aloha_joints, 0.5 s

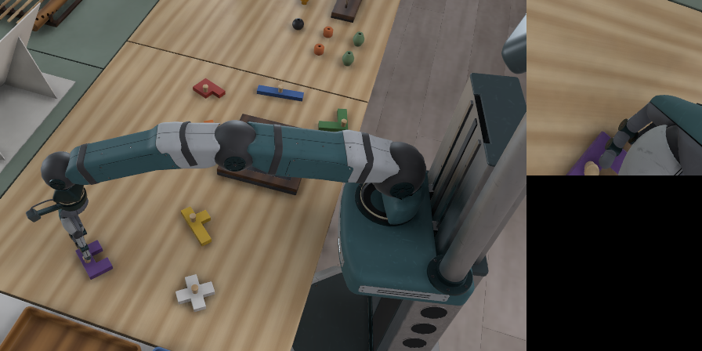R joints -8 72 37 72 58, 726 126 37, -39 46 -80, 51 -61 -60, 21, tips 21 5 125, 20 41 116, 5 40 64. Torso joints 575. Base. Camera 297 764 1151, 3 -63 -78, -99 -10 4
[-0.133, 1.254, 0.638, 1.253, 1.010, 0.22, 0.021, 0.005, 0.125, 0.020, 0.041, 0.116, 0.005, 0.040, 0.064, 0.575, 0.000, 0.000, 0.000]

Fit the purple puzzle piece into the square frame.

[-0.134, 1.281, 0.635, 1.229, 1.011, 0.21, 0.020, 0.005, 0.125, 0.020, 0.042, 0.116, 0.005, 0.040, 0.064, 0.575, 0.000, 0.000, 0.000]
